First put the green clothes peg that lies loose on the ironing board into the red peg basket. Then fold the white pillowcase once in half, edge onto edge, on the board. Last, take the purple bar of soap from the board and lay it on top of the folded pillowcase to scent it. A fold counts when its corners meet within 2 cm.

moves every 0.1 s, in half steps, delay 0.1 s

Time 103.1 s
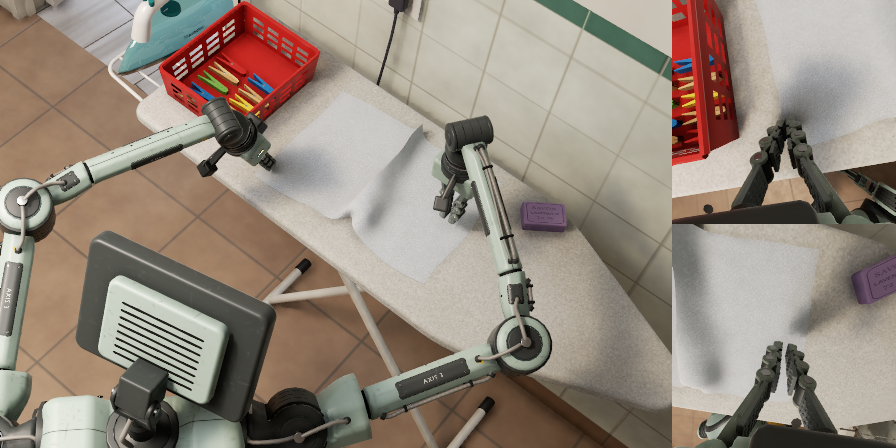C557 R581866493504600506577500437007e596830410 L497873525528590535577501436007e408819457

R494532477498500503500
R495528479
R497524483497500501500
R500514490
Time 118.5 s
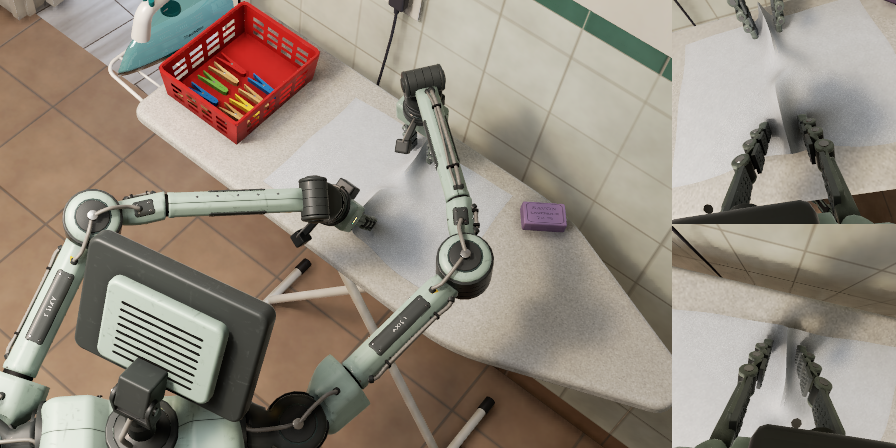C557 R571873535514598516577500436034e576823442 L540872496536582544578500437034e435814451

hold
R499506502
hold
hold
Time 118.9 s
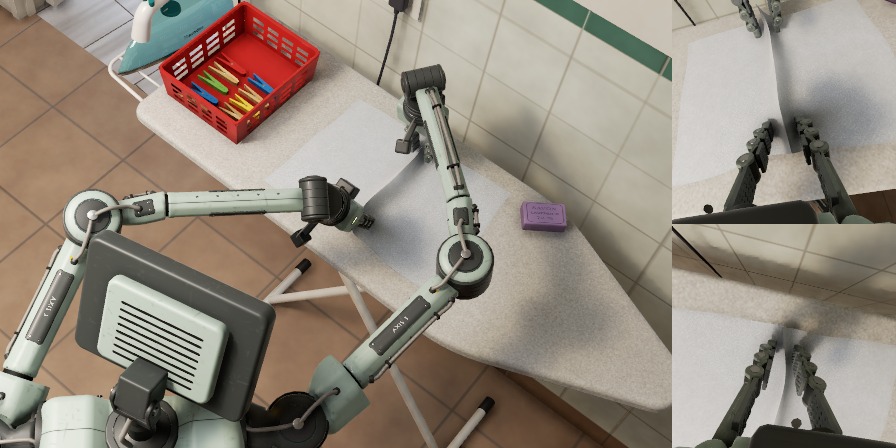C557 R571873535514598516577500436025e576823442 L540872496536582544578500437031e435814451

hold
hold
hold
L498508499
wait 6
L500508500
hold
hold
hold
hold
L498506499
hold
L500508500
hold
hold
hold
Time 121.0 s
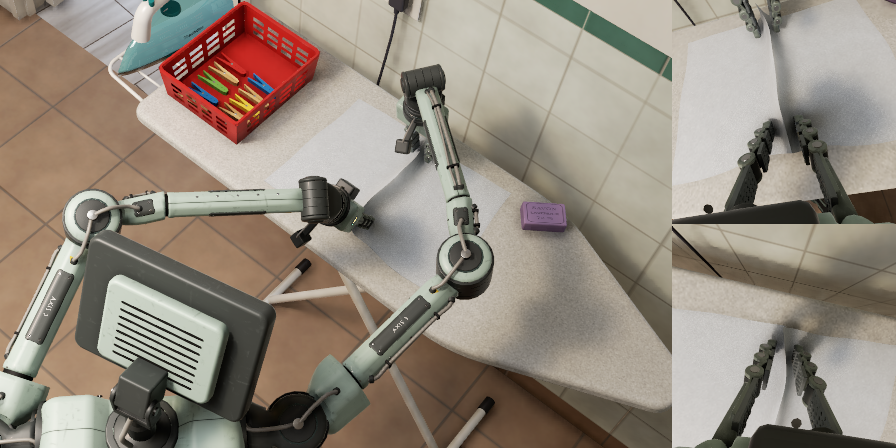C557 R571873535514598516577500436025e576823442 L540872496536582544578500437031e435814451

L500506500
hold
hold
L500508500
hold
L500506500
hold
hold
hold
R500504500 L500508500
hold
hold
R499506502 L500506500
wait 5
R499504502 L500508500
hold
hold
L500506500
R501506503
hold
hold
R500502500 L498502499
R500498500 L498498499
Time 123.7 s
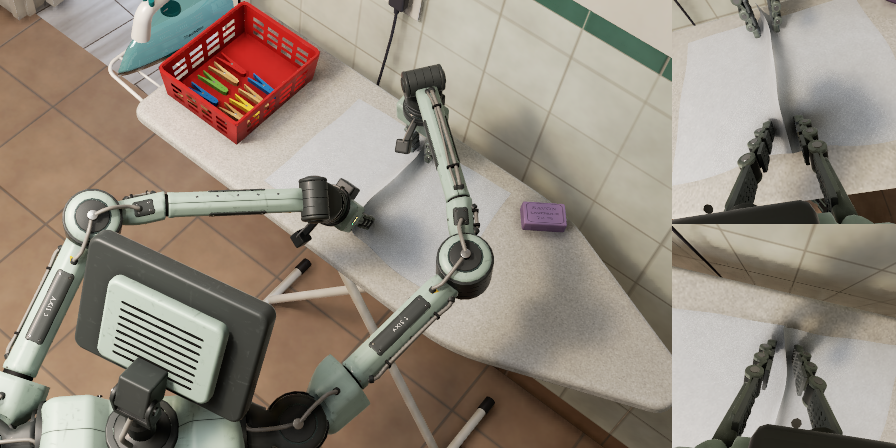C557 R571873535514598516577500436025e576823442 L540872496536582544578500437031e435814451

hold
hold
R499500502500500500504
R500500500 L500500500
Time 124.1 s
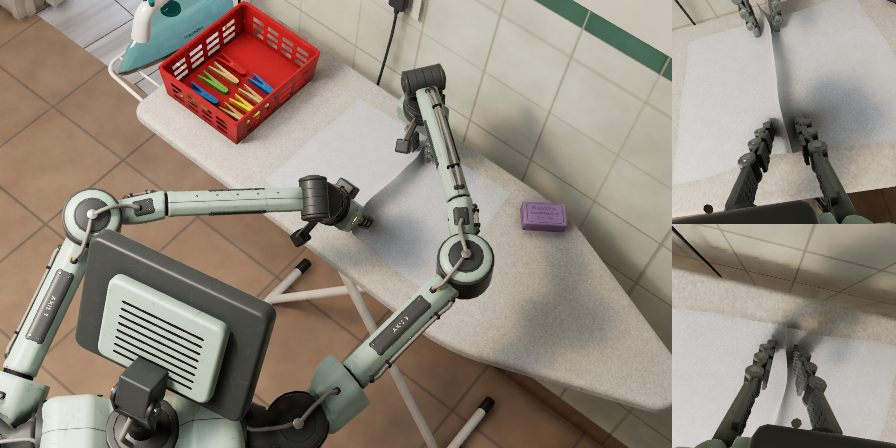C557 R571872535514598516577500436025e576823442 L540872496535583544578500437031e435814451

hold
hold
hold
hold
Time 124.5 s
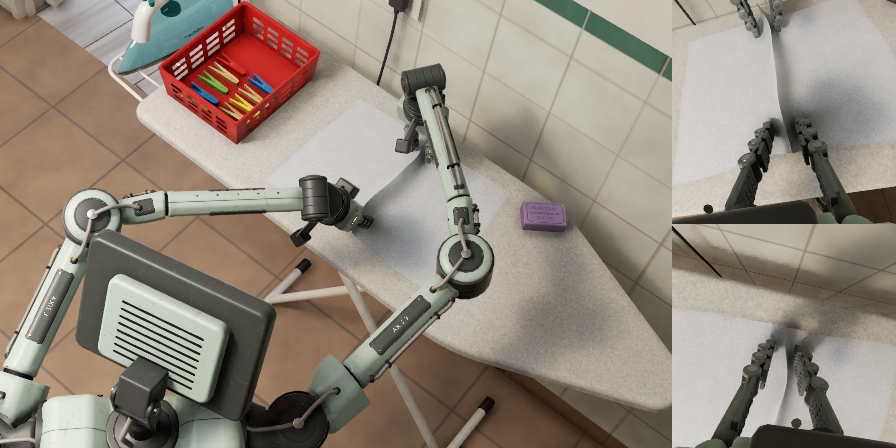C557 R571872535514598516577500436029e576823442 L540872496535583544578500437031e435814451

R500500500500500500484 L500500500500500500482
hold
hold
hold
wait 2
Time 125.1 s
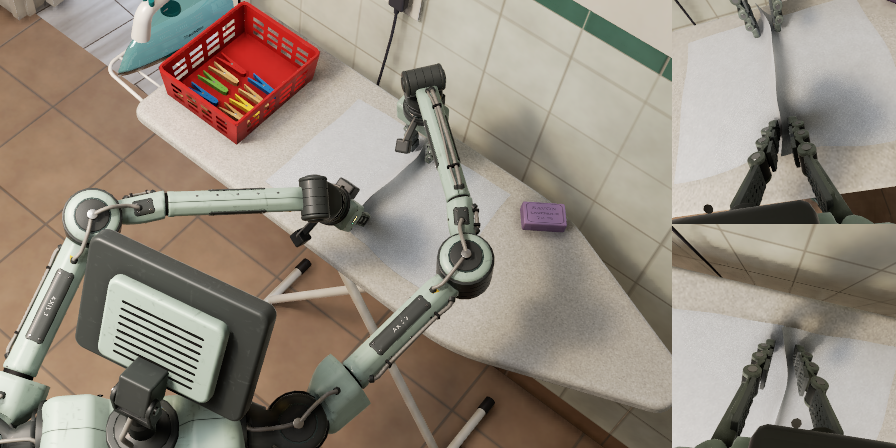C557 R571872535514598516577500436017e576823442 L540872496535583544578500437013e435814451

hold
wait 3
R500500500500500500494 L500500500500500500493
hold
hold
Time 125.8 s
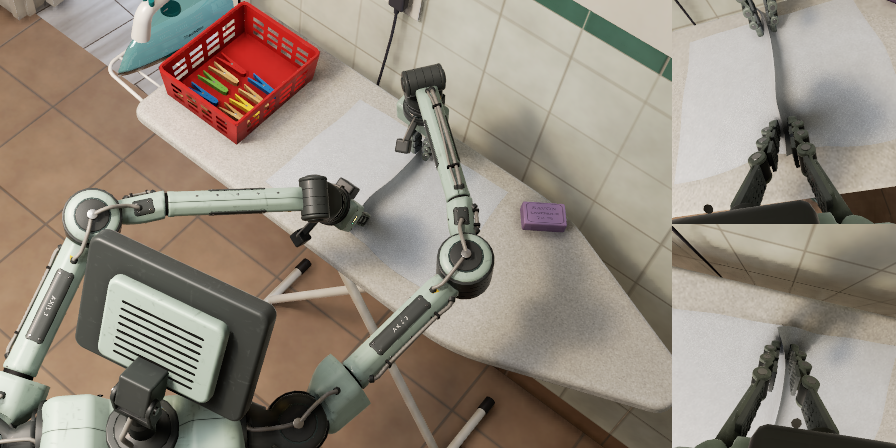C557 R571872535514598516577500436013e576823442 L540872496535583544578500437013e435814451

hold
hold
hold
R500500500500500500497
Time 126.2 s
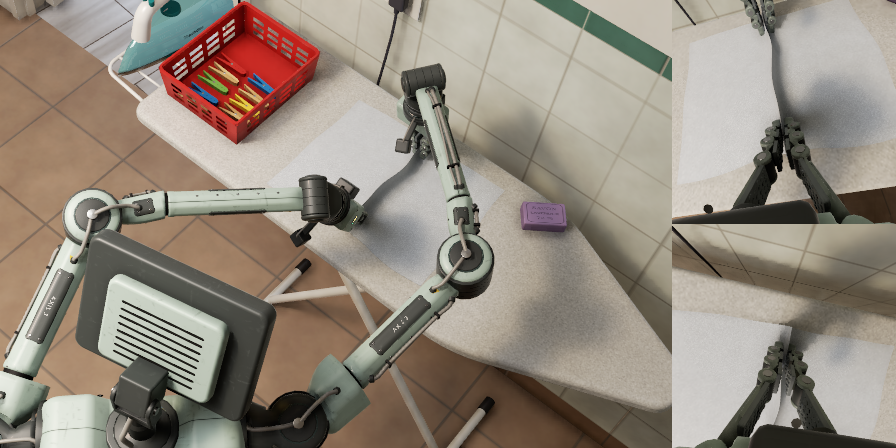C557 R571872535514598516577500436004e576823442 L540872496535583544578500437003e435814451

hold
hold
R500500500500500500515
hold
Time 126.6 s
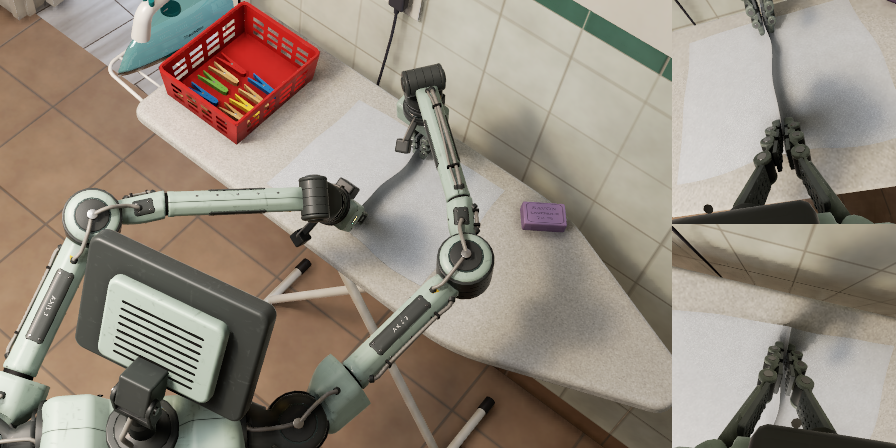C557 R571872535514598516577500436003e576823442 L540872496535583544578500437003e435814451

hold
R500502500500500500505
hold
hold
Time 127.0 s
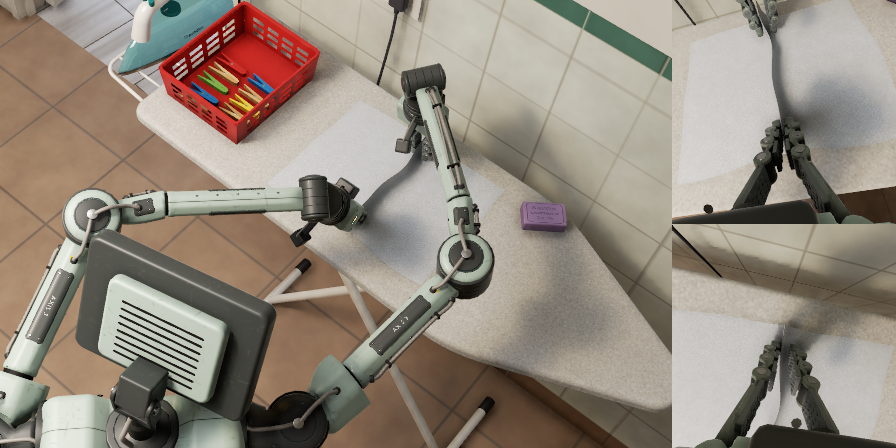C557 R571872535514598516577500436018e576823442 L540872496535583544578500437003e435814451

hold
hold
hold
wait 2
R500496500 L500496500
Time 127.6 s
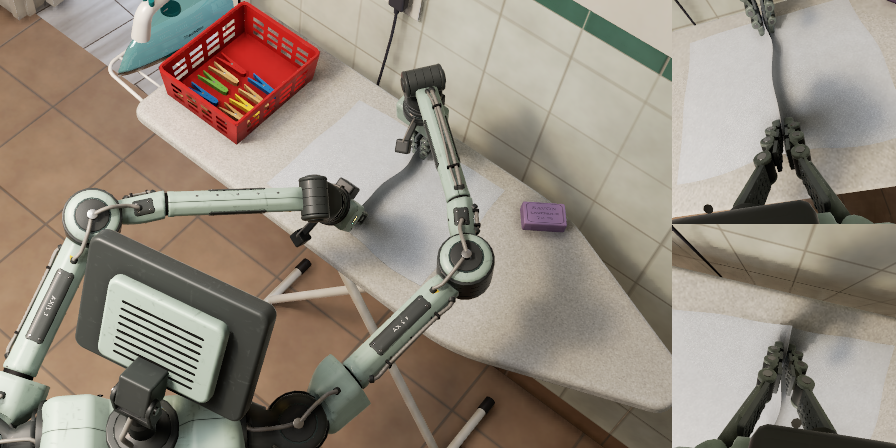C557 R571872535514598516577500436004e576823442 L540872496535583544578500437003e435814451

R500492500 L500492500
R500488500498500499500 L500490500498500499500
R500490500 L500490500
R499490502 L500492500
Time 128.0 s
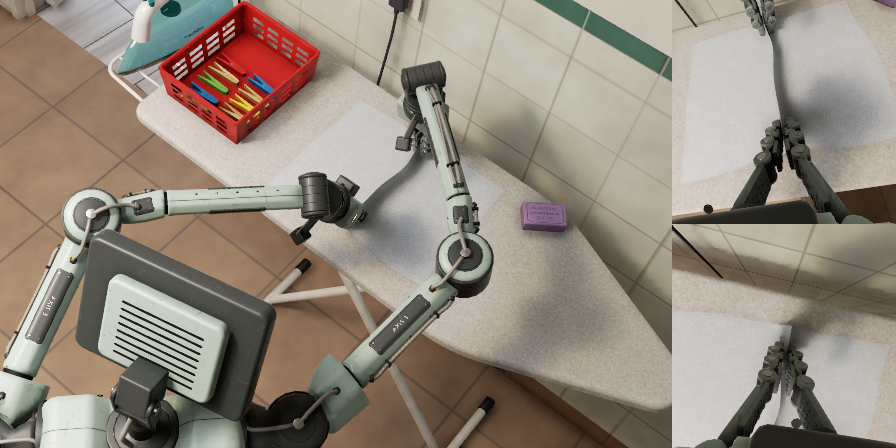C557 R571870535514598515577499436004e576822442 L540870496536583543578499437003e435813451

R498490499 L500490500499500497500
R498490499499500497500 L500490500
R500490500 L500490500
R500492500 L500490500
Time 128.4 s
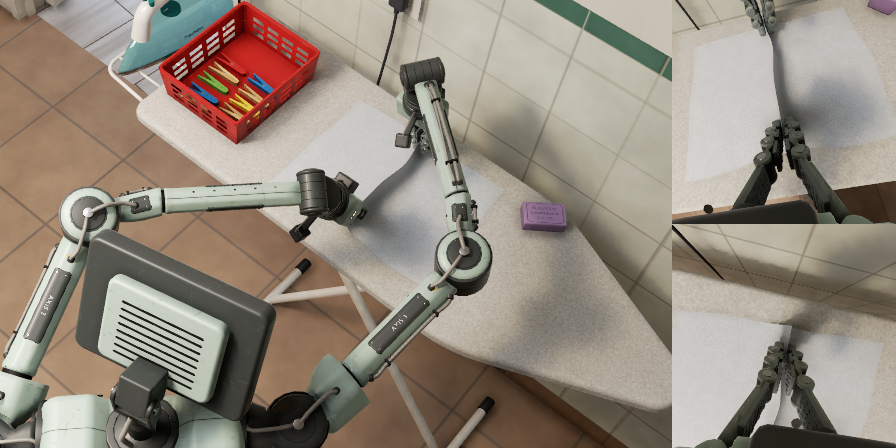C557 R571868535515598515577498436004e575821443 L540868496537583543578498437003e434813451

R500492500498500499500 L500490500498500499500
R500490500 L500490500
R500490500 L499492502
R503490499 L500490500
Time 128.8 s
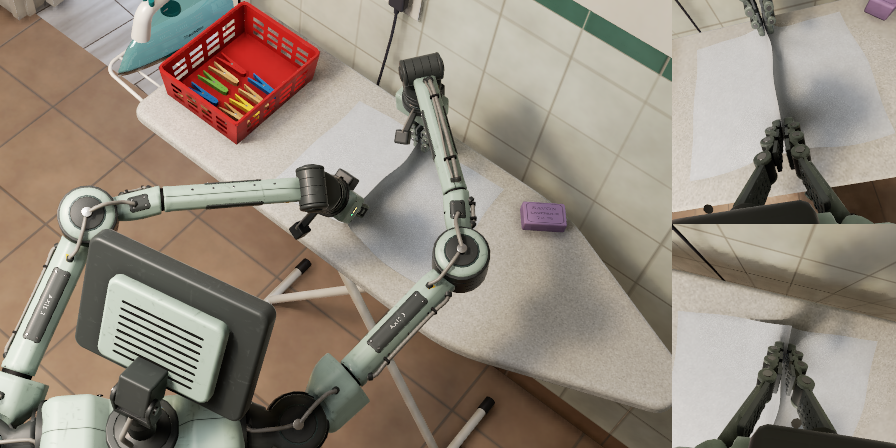C557 R571866535516598515577497436004e574820443 L540866496537583542578497437003e434812451

R502492501498500499500 L500490500498500499500
R500494500
hold
R500500500
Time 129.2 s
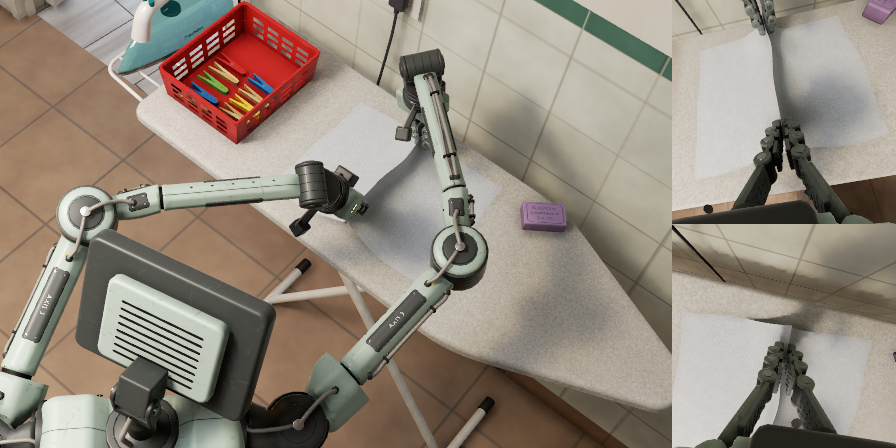C557 R571865535516598514577496436004e574820444 L540864496537583542578497437003e434812451

hold
L500498500
R500494500499500497500 L500492500499500497500
R500486500498500496500 L500486500498500496500
R500480500498500496500 L500482500498500496500
R501478498496500495500 L503480499496500495500
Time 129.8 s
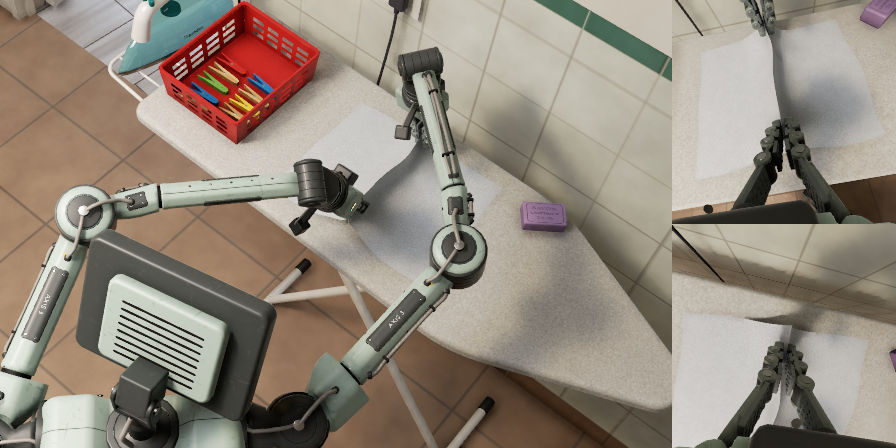C557 R571863535518598513577494436004e572819444 L540862496539583541578494437003e433811451

R502476497496500495500 L504476498496500495500
R502476497496500495500 L502474497496500495500
R505474496495500494500 L505474496495500494500
R505472496496500492500 L505474496495500494500
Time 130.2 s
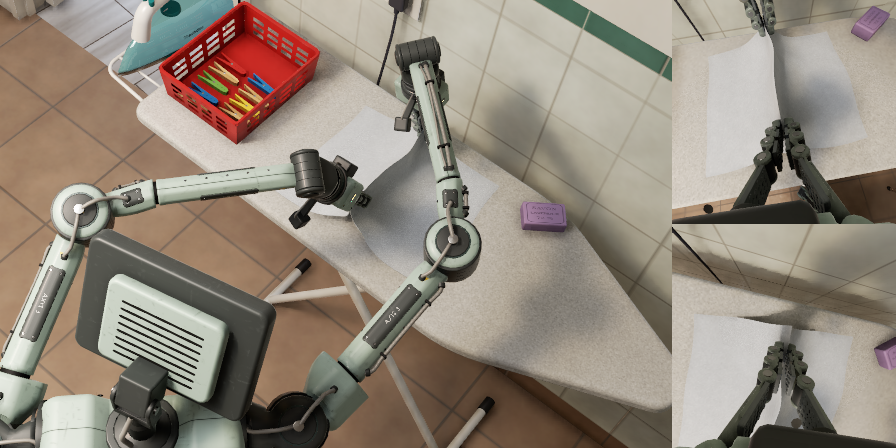C557 R572857534522597510577490436004e569816446 L540857496542582538577490437003e432810451

R505470496496500492500 L505472496495500494500
R506470495496500492500 L506470495495500494500
R506470495496500492500 L507468493495500494500
R507470493494500491500e482478505 L507468493493500493500
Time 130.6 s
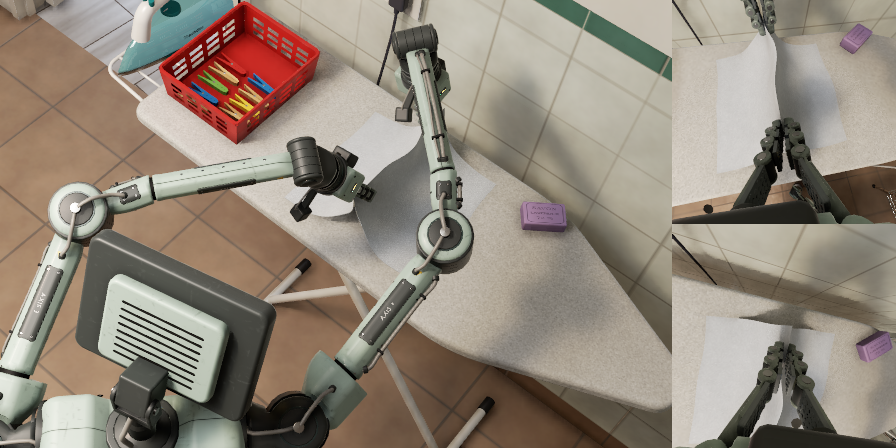C557 R573851533527596507576483437004e566813448 L542850495546582535577483438003e432809450

R510470492494500491500 L510468492494500491500
R508468491494500491500 L510468492494500491500
R511468491494500491500 L511468491494500491500
R511470491494500491500 L511470491494500491500
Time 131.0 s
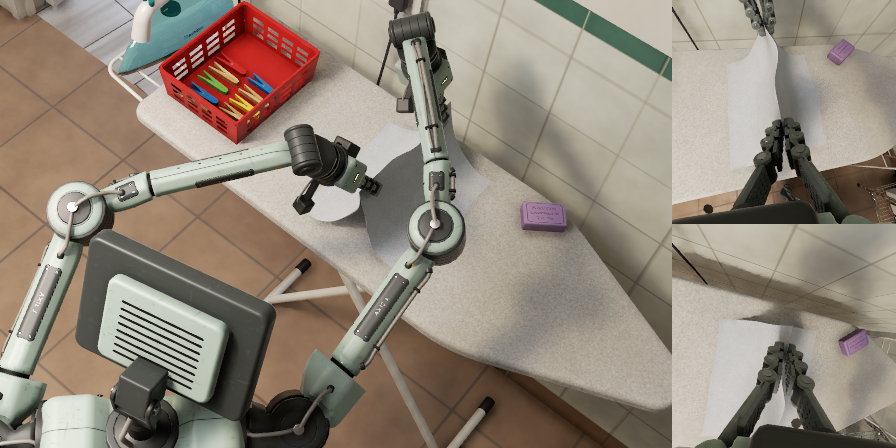C557 R575844532533594502574475438004e563809449 L544843493551580531575475439003e432808450

R511470491494500491500 L513470492494500491500
R513470492494500491500 L513472492493500493500
R513474492494500491500 L512474489493500493500
R512476489492500490500 L514476487494500491500
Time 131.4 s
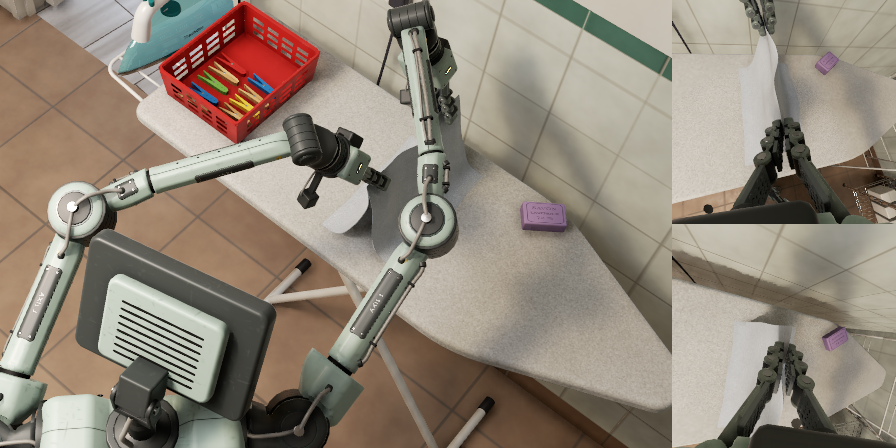C557 R578837530539592498573468439004e559806450 L546837491556578527574467441003e433808449

R514476487492500490500 L514478487492500490500
R514478487494498491500 L514478487492500490500
R515480489494500491500 L514480490494500491500
R515482489494500491500 L515482489493500493500
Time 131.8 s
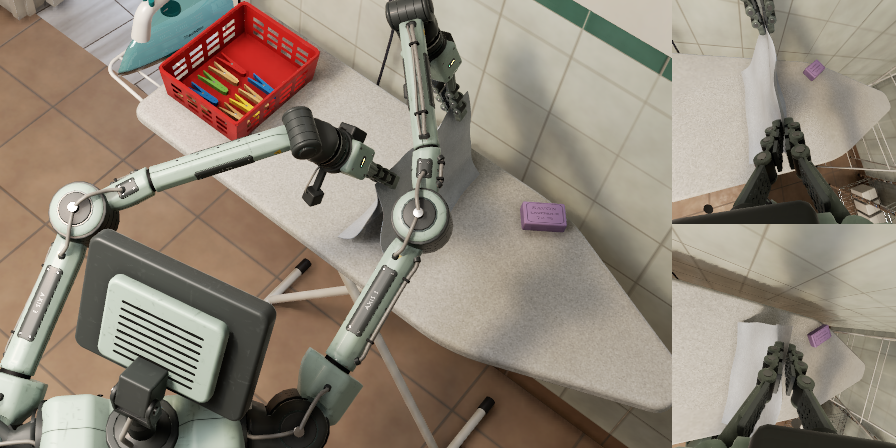C557 R581832527546589494571460442004e557804450 L549832488561576522571459443003e434808449

R514484487494500491500 L515484489493500493500
R514486487494500491500 L515486489496500492500
R514488490494500491500 L514488487496500492500
R512492489496498492500 L514490487493500493500
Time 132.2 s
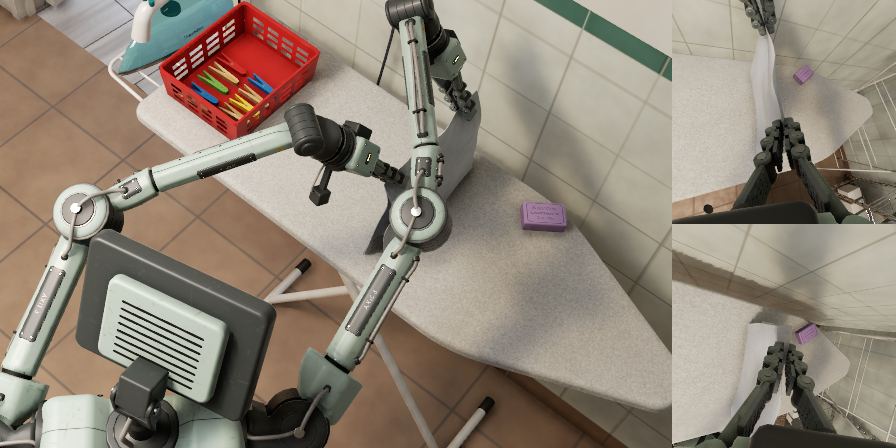C557 R584829524552585490567452444004e557803450 L553828485566573519569453445003e435808449

R512494489495498494500 L515492489493500493500
R514494487495500494500 L515494489495502494500
R512494489495500494500 L511496491496502495500
R513496492496500495500 L510496492497500493500
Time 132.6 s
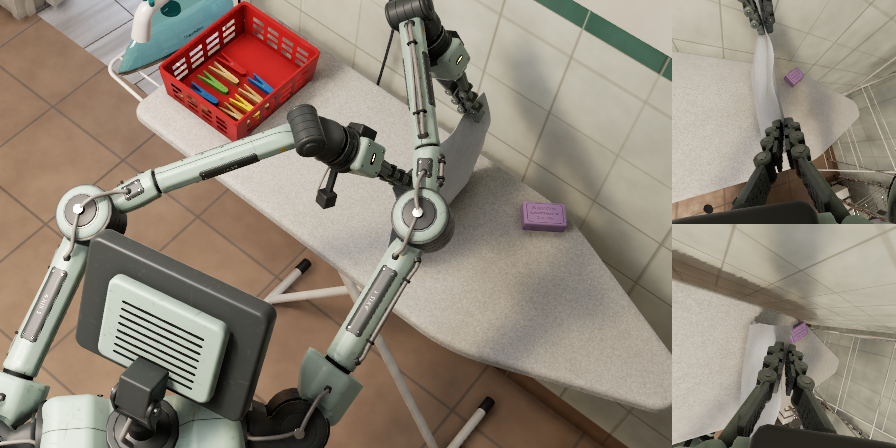C557 R587827522556582487565447446004e558803449 L556827483569571515566447447003e436809449

R511498491497500493500 L511496491496500495500
R510498492497500493500e505492493 L510498492496500495500
R510498492498500496500 L510500492496500495500
R506500495497500498500 L506500495496500495500
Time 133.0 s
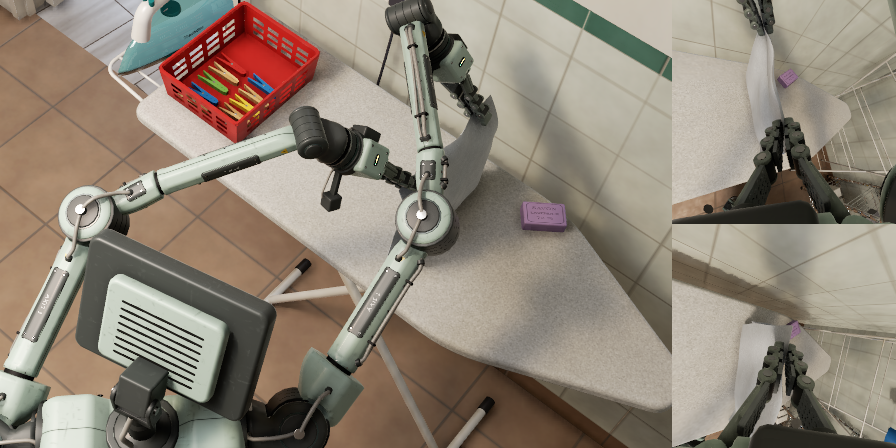C557 R589826520560579485563443448004e559802447 L558826481572568513564443448003e437810449

R505500496497500498500
L500500500
hold
hold
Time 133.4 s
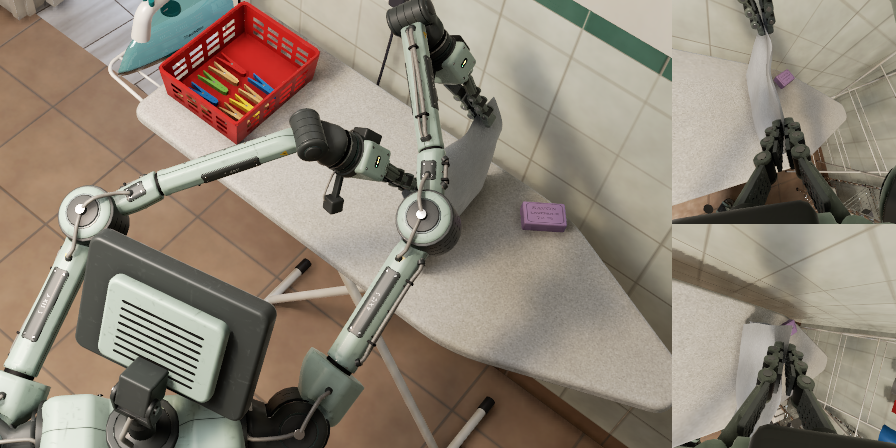C557 R590826519561578484562441449004e559802447 L559826480573567512563441449003e436811449

L500500500
hold
hold
hold
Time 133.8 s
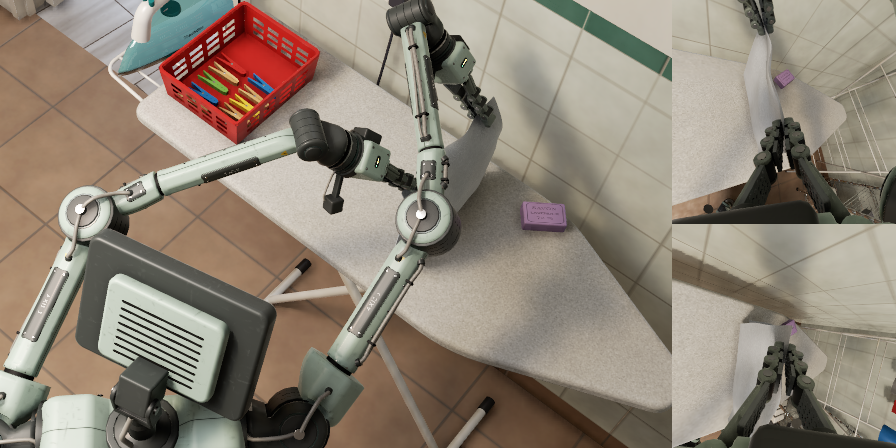C557 R590826519561578484562441448004e559802447 L559826480573567512563441449003e436811449

hold
hold
hold
hold
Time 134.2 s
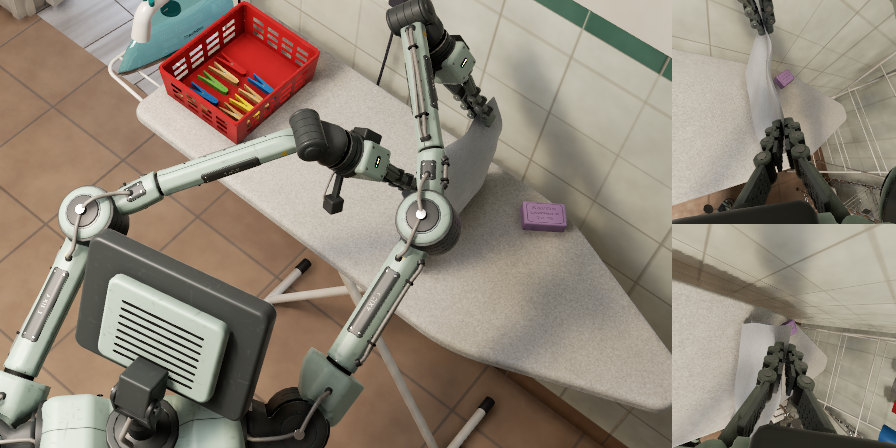C557 R590826519561578484562441448004e559802447 L559826480573567512563441449003e436811449

hold
hold
hold
hold
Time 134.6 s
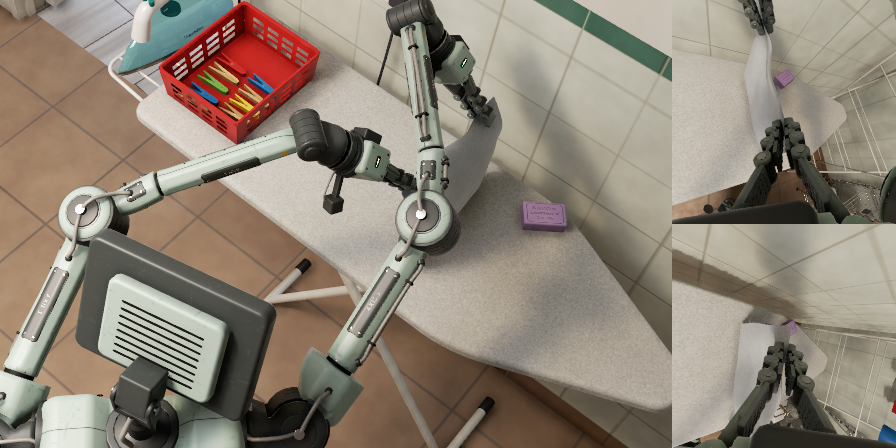C557 R590826519561578484562441448004e559802447 L559826480573567512563441449003e436811449

hold
hold
R496506502 L496504502
R492510504 L494510505
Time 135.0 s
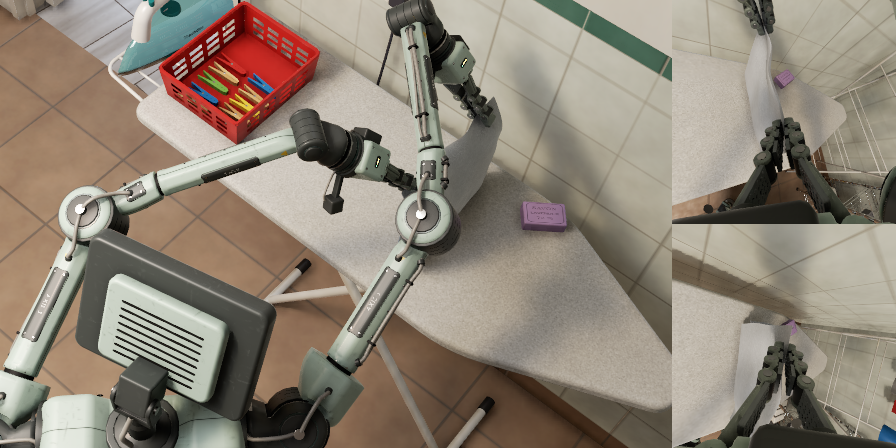C557 R590827519561578484562441448004e559802447 L559826480573567512563441449003e436811450

R490512508 L492512509
R490512508502500501500 L490512508
R489510509 L490510508501500503500
R489508509 L489508509
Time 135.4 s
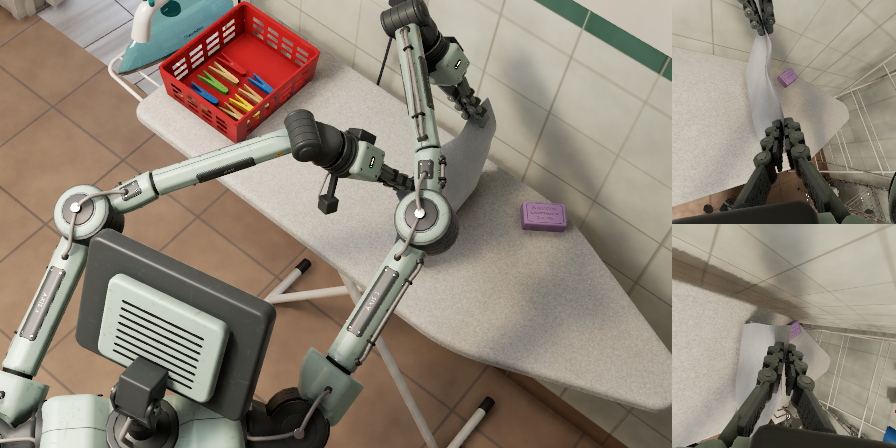C557 R588829521560578485562442448004e559803449 L556829482573568513563442449003e434812451

R485508511 L485508511
R484508513 L483508515
R483510515 L484508513
R483510515 L484510513
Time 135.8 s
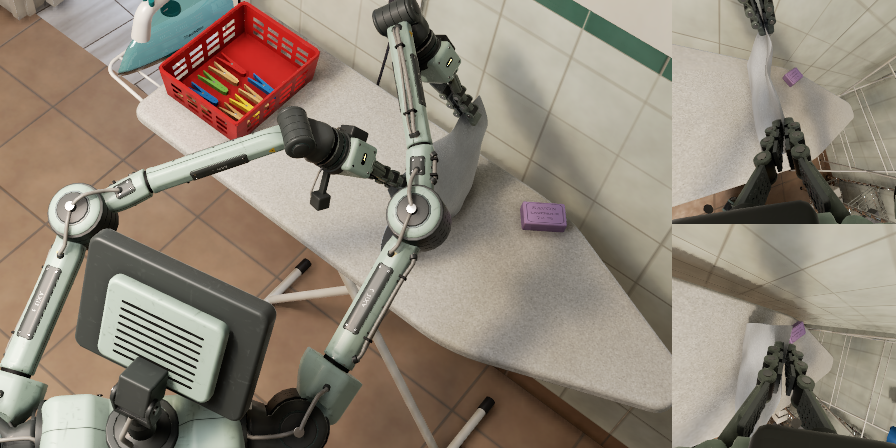C557 R584831524560578484562442448004e555804451 L553831485572568513563442449003e431814452

R483510515502500501500 L483512515502500501500
R483512515 L481514516
R483514515 L483514515
R481516516 L480514515
